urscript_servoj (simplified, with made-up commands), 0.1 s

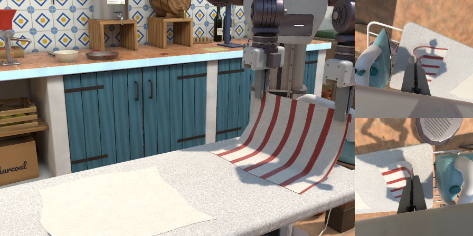R joints 108 11 -112 114 -67 8 141, 430 -39 998, 1 -1 -100, -77 63 -2, 3. L joints 106 19 -119 83 -67 17 24, 580 144 999, 3 -2 -100, 77 -64 3, 3. Torso joints 785. Camera 1465 15 1269, -92 -25 -30, -26 97 0
right: servoj([1.8914, 0.1847, -1.9533, 1.9937, -1.1667, 0.1445, 2.4655])
right: rq_move(248)
left: servoj([1.8545, 0.3289, -2.0755, 1.4418, -1.1659, 0.2936, 0.4248])
left: rq_move(248)
set_torso([0.785])

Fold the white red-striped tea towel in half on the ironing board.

right: servoj([1.8271, 0.1970, -1.9933, 1.9490, -1.1454, 0.0860, 2.4116])
right: rq_move(244)
left: servoj([1.7916, 0.3159, -2.0803, 1.4117, -1.1136, 0.2298, 0.4222])
left: rq_move(245)
